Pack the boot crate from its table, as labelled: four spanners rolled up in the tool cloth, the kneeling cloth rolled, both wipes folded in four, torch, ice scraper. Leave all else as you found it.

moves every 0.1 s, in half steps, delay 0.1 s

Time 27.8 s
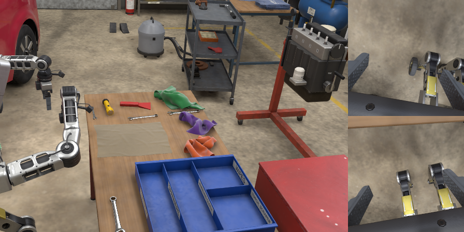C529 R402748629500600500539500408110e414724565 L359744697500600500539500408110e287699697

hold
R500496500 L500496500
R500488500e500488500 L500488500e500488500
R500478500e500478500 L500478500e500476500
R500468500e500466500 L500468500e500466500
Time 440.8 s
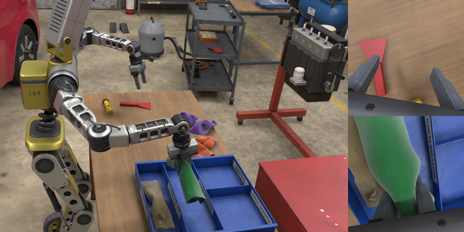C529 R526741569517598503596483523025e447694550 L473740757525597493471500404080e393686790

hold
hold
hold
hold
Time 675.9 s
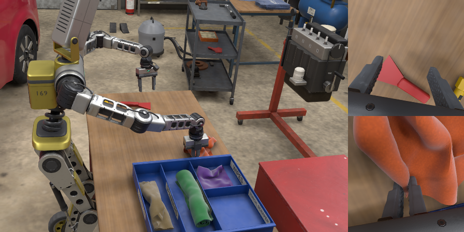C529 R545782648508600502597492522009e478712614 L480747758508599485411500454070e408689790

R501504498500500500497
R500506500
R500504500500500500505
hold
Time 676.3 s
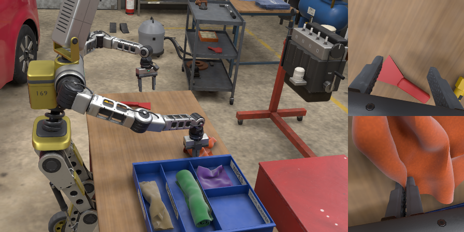C529 R545782648508600502597492522004e478712614 L480747758508599485411500454070e408689790

R500506500500500500495
hold
R500504500
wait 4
R500506500
hold
hold
hold
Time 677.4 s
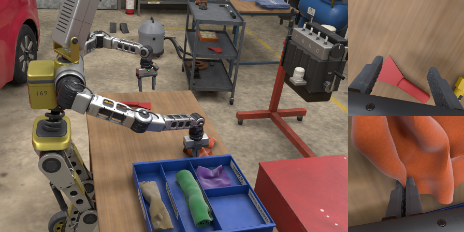C529 R545782648508600502597491522003e478712614 L480747758508599485411500454070e408689790

R498500499
R497478500500500497500
R494450501502500494500
R492434504503500492500
R492436507502500494500
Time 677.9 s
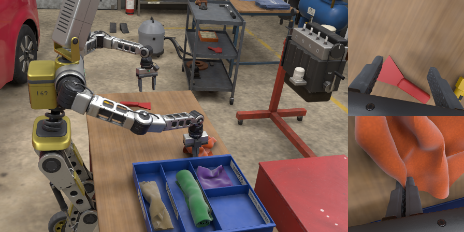C529 R545777648511599502597489522003e479711608 L480747758508599485411500454070e408689790

R491442508502500494500
R488442506502500494500
R484442508503500492500
R482444511502500491500
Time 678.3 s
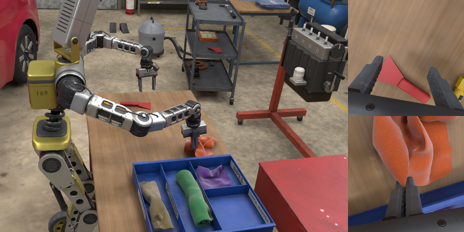C529 R542764650516599504596484522003e479708600 L480747758508599485411500454070e408689790

R479448515502500491500
R478446516503500492500
R479444515503500492500e501478481
R479444512502500491500
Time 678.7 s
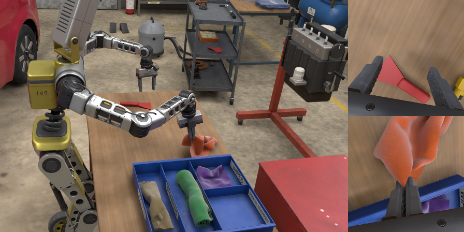C529 R538752653522597505595477521003e479705595 L480747758508599485411500454070e408689790

R481446513502500491500
R479446515502500491500 L500500500
R481446513502500491500
R479446512503500492500
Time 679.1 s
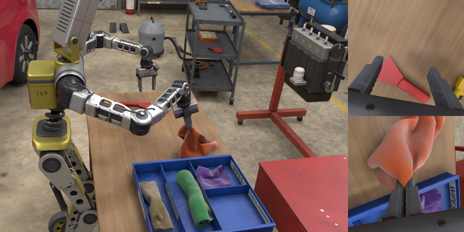C529 R534740655529596506593470521003e479701592 L480747758508599485411500454070e408689790

R476448512503500492500
R472450514502500494500
R471450513502500494500
R468452514502500494500
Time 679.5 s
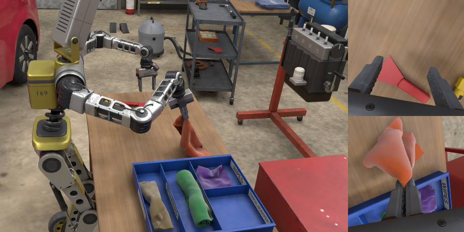C529 R529729658534594508591465520003e480698591 L480747758508599485411500454070e408689790

R469452512502500494500
R468454514501500496500
R468454514501500496500
R468452514501500496500e504474505
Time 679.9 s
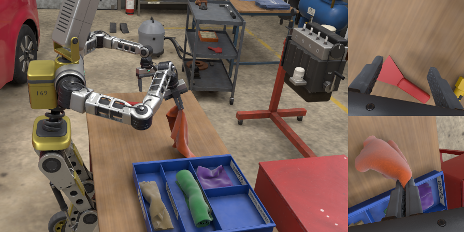C529 R522719661538592509590461520003e480694592 L480747758508599485411500454070e408689790

R469450512502500494500e503458500
R467450511502500494500e503450500
R467452511501500496500e500448500
R469452512499498494500e499450502
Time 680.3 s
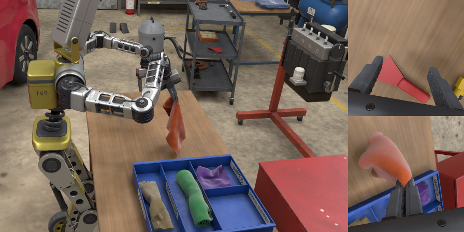C529 R515708664542590510588457519003e481686592 L480747758508599485411500454070e408689790

R471450513502498491500e496446499
R475448511503500490500e493446500
R476446509504500488500e492448501
R475448511504500488500e490450503
